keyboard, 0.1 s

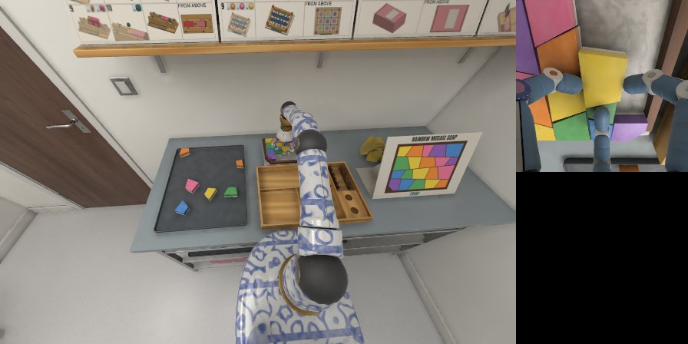R 145 697 697, 2 100 0, -42 1 -91, 39, tips 0 -31 134, 27 17 135, -17 10 129. Base. Camera 745, 0 79 61, 100 0 0

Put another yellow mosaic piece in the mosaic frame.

> z3 thumb 0 -1 0 index 1 0 1 middle -2 2 1
